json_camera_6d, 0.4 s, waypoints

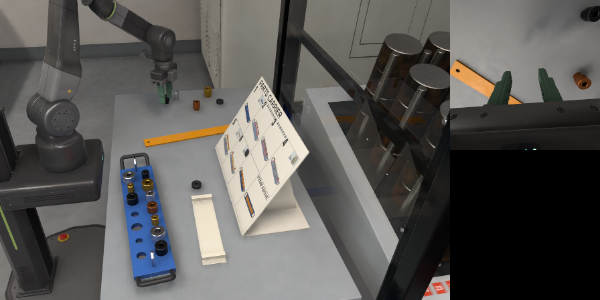R -220 -196 1515, -2 82 57, 41 -52 75, 40. Base. Camera 824, 2 -82 -58
{"arm": {"position": [-0.220, -0.196, 1.515], "rotation": [-0.914, -0.246, 0.323, 0.405, -0.516, 0.755], "gripper": 0.040}, "base": [0.000, 0.000, 0.000]}

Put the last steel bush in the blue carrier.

{"arm": {"position": [-0.205, -0.277, 1.652], "rotation": [-0.921, -0.241, 0.305, 0.388, -0.527, 0.756], "gripper": 0.040}, "base": [0.000, 0.000, 0.000]}
